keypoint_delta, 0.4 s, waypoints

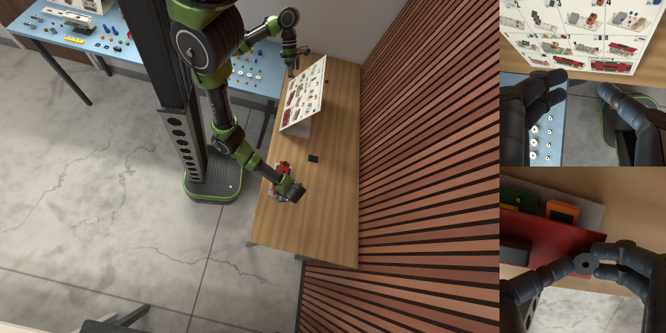R 263 1026 304, 0 100 -4, 11 -4 -99, 15, tips 0 -16 128, 12 16 130, -12 16 131. L 294 717 821, 44 89 13, -21 24 -95, 32, tips 0 25 146, 12 -24 147, -12 -24 147. Base. Camera 1069, 10 91 40, 99 -11 0

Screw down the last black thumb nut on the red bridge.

R505500497511500482470502529t500506497i500495497m500495498 L500500501499502495501499504t500501499i500499499m500500499 B500500500
